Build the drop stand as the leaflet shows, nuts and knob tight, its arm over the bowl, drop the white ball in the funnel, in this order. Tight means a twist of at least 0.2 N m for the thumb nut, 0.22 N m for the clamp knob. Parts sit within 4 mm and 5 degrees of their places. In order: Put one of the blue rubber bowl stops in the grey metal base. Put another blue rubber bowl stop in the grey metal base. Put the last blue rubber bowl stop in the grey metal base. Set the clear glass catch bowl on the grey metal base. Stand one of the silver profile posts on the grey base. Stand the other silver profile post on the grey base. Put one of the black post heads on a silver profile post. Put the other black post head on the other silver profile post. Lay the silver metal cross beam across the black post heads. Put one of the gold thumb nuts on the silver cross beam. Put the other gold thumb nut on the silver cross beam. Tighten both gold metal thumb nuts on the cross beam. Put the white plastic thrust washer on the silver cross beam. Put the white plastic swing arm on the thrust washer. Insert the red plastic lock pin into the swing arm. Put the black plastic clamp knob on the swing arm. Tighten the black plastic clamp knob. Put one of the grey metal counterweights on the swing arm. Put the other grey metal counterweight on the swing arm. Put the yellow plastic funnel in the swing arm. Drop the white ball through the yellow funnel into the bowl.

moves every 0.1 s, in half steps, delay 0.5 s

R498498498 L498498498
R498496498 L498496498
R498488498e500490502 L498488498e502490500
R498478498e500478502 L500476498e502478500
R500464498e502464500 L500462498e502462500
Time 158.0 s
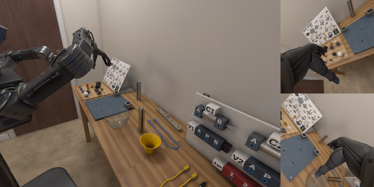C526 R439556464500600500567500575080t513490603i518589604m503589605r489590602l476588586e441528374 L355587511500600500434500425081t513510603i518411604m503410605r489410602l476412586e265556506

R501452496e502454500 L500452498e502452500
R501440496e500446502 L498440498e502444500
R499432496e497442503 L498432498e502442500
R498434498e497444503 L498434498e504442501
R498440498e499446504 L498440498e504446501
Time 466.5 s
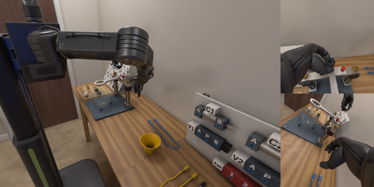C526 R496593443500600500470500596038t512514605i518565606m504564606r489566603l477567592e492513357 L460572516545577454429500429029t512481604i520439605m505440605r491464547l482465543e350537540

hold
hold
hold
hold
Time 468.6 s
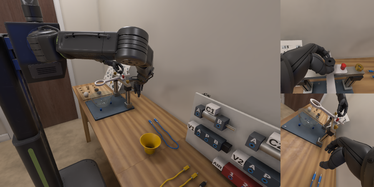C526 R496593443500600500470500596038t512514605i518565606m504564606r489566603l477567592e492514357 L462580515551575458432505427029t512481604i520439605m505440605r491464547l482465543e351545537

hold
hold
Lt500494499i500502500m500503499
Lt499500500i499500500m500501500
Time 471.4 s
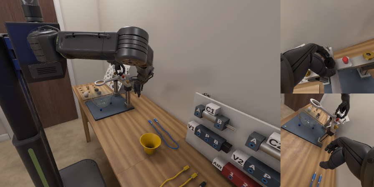C526 R496593443500600500470500596038t512514605i518565606m504564606r489566603l477567592e492513357 L462583514516598487432501427046t512490604i520432605m505432605r492466556l482467550e371543538

L496492509504384501500e622374400
L497492505502382500500e607410396
L498494502502382500500e594442400
L498496498500382500500e583464403
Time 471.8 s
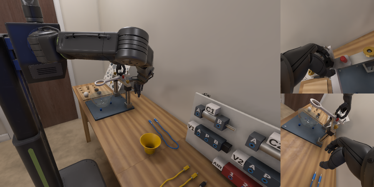C526 R496593443500600500470500596038t512514605i518565606m504564606r489566603l477567592e492514357 L463584513501600498438499421046t512490604i520432605m505432605r492467556l482467550e388521538

L499498494500402500500e564482422
L499500494500438500500
L499500494
hold
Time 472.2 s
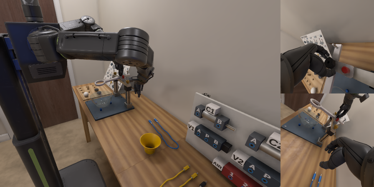C526 R497593442500600500470500596038t512514605i518565606m504564606r489566603l477567592e492514357 L463583514500600500487500401046t512490604i520432605m505432605r492467556l482467550e407497524

hold
hold
hold
hold
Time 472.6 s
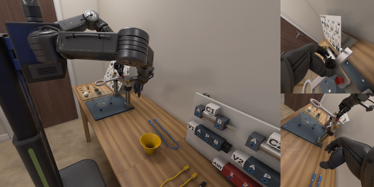C526 R497593442500600500470500596038t512514605i518565606m504564606r489566603l477567592e492514357 L463582514500600501550501414046t512490604i520432605m505432605r492467556l482467550e418492511

hold
L496502501
hold
hold
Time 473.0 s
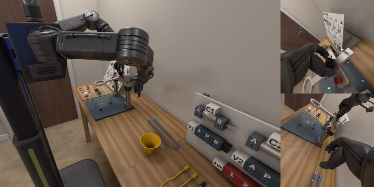C526 R496593442500600500470500596038t512514605i518565606m504564606r489566603l477567592e492514357 L463582514500600501553501415046t512490604i520432605m505432605r492467556l482467550e419492510

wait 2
Lt500494500i500506500m500505500
L496498499500504500500t500488500i500511500m500510500
L496498499500510500500t500488500i500511500m500511500
L496498499500516500500t501496500i500501500m500501500
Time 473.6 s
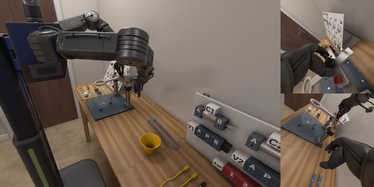C526 R497593442500600500470500596038t512514605i518565606m504564606r489566603l477567592e492514357 L463583514500600500553501415046t512490604i520432605m505432605r492467556l482467550e419492510

L496498499500530500500t501485496i499505498m500504498r500500498l500500498
L496498499500548500500t503471489i498513496m500510495
L496498501500582500500t503465485i498518495m499515494r500500497
L495498503498612500500l501500498e452476541
L494498501498634500500t502465484i498521494m500518494r500500498e427494570
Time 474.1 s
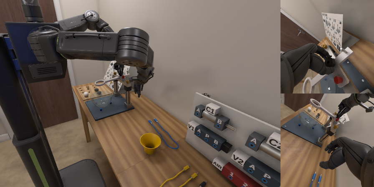C526 R497593442500600500470500596038t512514605i518565606m504564606r489566603l477567592e492514357 L463583514500600501551501414030t513483605i520440605m505440605r492467556l482467550e418492511

L494498499498642500500r500500498l501500498e400528603
L494500499498644500500r500500498l500500498e375562620
L496500499498646498500t502466485i498518494m499517494r500500498l500500498e360582617
L496500501498646498500t501468486i498517494m499515494r500500498l500500498e353596601
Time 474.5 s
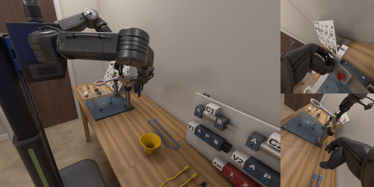C526 R497593442500600500470500596038t512514605i518565606m504564606r489566603l477567592e492514357 L463583514500600501522501402027t514479604i520440605m505440604r492467553l482467548e416490512

L496498501500644498500t501470488i498515495m499515495r500500498e362592576
L495498503500638498500t502472489i497514496m499514495r500499498l500499498e386568551
L495500503498632498500e429534525
L497498503498620498500i498514496m500513495
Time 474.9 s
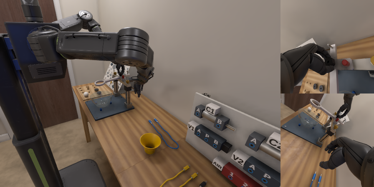C526 R496593443500600500470500596038t512514605i518565606m504564606r489566603l477567592e492514357 L462583514499600500446499416026t513480604i520441605m506440605r492467551l482467546e403491525

L499498504499606496500t502473490r500499499l500499499e485514505
L503498505499598496500t502472489
L501500504498602498500
L500500502496618499500
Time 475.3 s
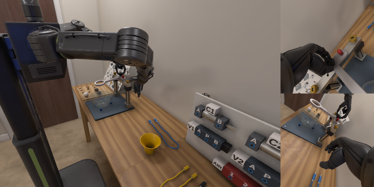C526 R496593443500600500470500596038t512514605i518565606m504564606r489566603l477567592e492514357 L462583513498600500404498471026t512480604i520442605m505440605r492467549l482466544e381505539

L498500500496634499500m500514496r499499500
L498500498494644499500
L499500496494638499500e599542467
L499500496496624501500e603514459
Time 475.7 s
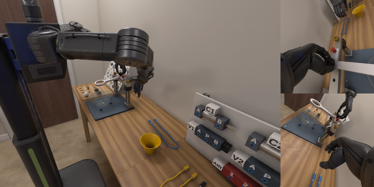C526 R496593442500600500470500596038t512514605i518565606m504564606r489566603l477567592e492514357 L462583514499600502408498540026t513480604i521441605m505440604r492465547l482465543e376507541

L499500496498610502500e604482453
L499498496500586502500t501473490m499513495e591464457
L498498498500554500500
hold
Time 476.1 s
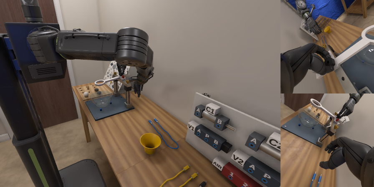C526 R496593443500600500470500596038t512514605i518565606m504564606r489566603l477567592e492514357 L462583514500600502458498591026t513479604i521441605m506440605r491465547l482465542e382519540

hold
hold
hold
Re501504504 L498500498500488500500t500483495i498509498m500508498e500494500
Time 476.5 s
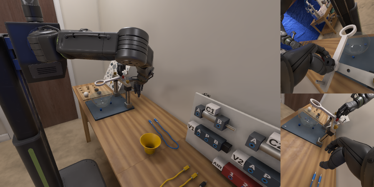C526 R496593443500600500470500596038t512514605i518565606m504564606r489566603l477567592e492514357 L462583514500600500516500599026t513480604i521442605m505440605r491465547l482465542e397518534

L498500498500472500500t500494499i499503500m500503500
L498500498500436500500t500501500i500499500m500499500
L498500500500402500500m500499500e427484535
L498500500500378500500t501501500i500498500m500498500e405486541
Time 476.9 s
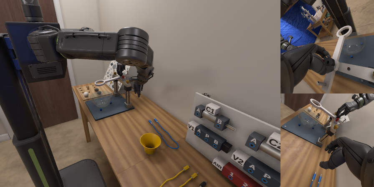C526 R496593443500600500470500596038t512514605i518565606m504564606r489566603l477567592e492514357 L462583514500600500522500597026t513480604i521442605m505440605r491465547l482465542e400516532

L498498500498368498500t501501500i500498500m500497500
L498496500498366498500t501506500i500494500m500494500r500500501l500500501
L498496500498368498500t500507500i499492500m500492500r500501504
L498496498498390498500t500505500i499495500m500496500r500501503l500501503e476426497
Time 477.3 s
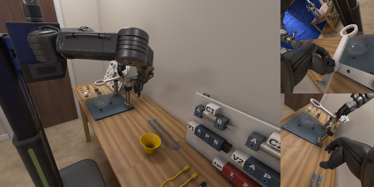C526 R496593442500600500470500596038t512514605i518565606m504564606r489566603l477567592e492514357 L462583514500600501502499600030t512482605i521441605m505439605r491465547l482465542e398515533

L499496494499416496500t500501500i499499500m501500500r500501505l501502505
L499496496499436496500i500501500m500502500e531412470
L497496497498444498500m500502500r500500504l500500503e533430470
L495498495498446502500r500500502l500500501e510476490
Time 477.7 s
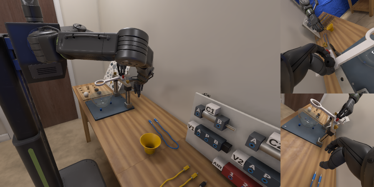C526 R496593443500600500470500596038t512514605i518565606m504564606r489566603l477567592e492514357 L462583514499600502442498582035t513484605i521437605m505436605r491465547l482465543e383511539

L493500492498426502500l500500501e475556521
L497500497500398500500r500500501e466604534
L501494506503374497500l500500501
L502490511506364493500
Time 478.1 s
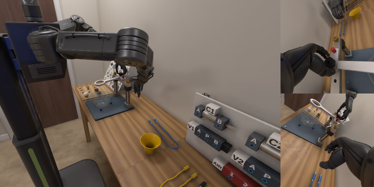C526 R496593443500600500470500596038t512514605i518565606m504564606r489566603l477567592e492514357 L463583514500600501408499539043t513488605i520433605m505432605r491466553l482467547e382498538

L503492505503362495500e569530482
L502496498503362497500l501500501e600494463
L501498496502364498500e624454439
L498498498504364501500e635430415
